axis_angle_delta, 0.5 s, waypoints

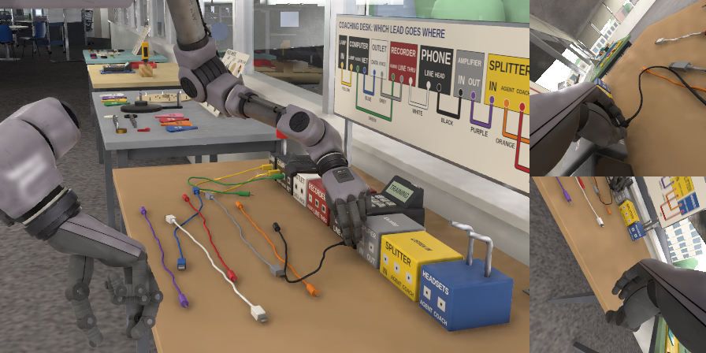R 498 -275 928, 32 -18 -93, 29 95 -8, 29, tips 15 25 124, 22 69 125, 5 69 126, -11 40 67, -27 38 59. L 404 351 844, 29 1 -96, -76 61 -22, 6, tips 15 -36 124, 21 -58 126, 5 -56 125, -12 -43 56, -28 -41 51. Base. Camera 1070 -681 1291, -63 73 -26, 76 65 0

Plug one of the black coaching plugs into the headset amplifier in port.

right position: 0.0 0.1 -0.1; rotation: 0.90 0.43 -0.12 0.5; gripper: 2.9; thumb: 0.0 0.0 0.0; index: 0.0 0.0 0.0; ring: 0.0 0.0 0.1; little: 0.0 0.0 0.0
left position: 0.3 0.3 0.2; rotation: 0.67 -0.72 0.18 0.8; gripper: 0.0; thumb: 0.2 -2.0 -0.8; index: -0.1 1.1 -0.4; middle: 0.0 1.2 -0.6; ring: 0.0 0.1 0.0; little: 0.0 0.1 0.1
base: 0.0 0.0 0.0
